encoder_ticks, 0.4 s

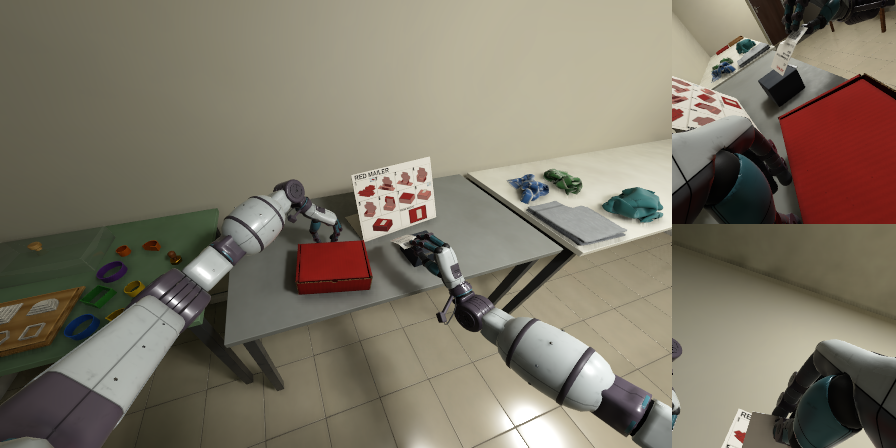R joints 22 55 -39 99 55 43 1, 664 -268 962, 83 51 -22, 25 1 97, 0, tips 21 51 152, 30 66 154, 6 68 154. L joints 64 20 -47 66 76 -73 -52, 788 40 864, -4 -1 -100, -19 98 0, 35, tips 21 -30 153, 30 -86 155, 6 -86 154. Torso joints 535. Base. Head 0 42. Camera 154 0 1519, 74 0 -67, 0 -100 0
2295,2674,1600,3178,2669,2534,2062,0,21,51,152,30,66,154,6,68,154,2777,2279,1518,2804,2908,1217,1452,35,21,-30,153,30,-86,155,6,-86,154,535,0,0,2048,2047,2527

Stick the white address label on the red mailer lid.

2255,2612,1634,3239,2729,2493,1930,0,22,56,151,29,62,153,6,66,154,2790,2279,1520,2811,2909,1205,1465,36,22,-30,153,30,-86,155,6,-85,154,534,0,0,2048,2047,2527
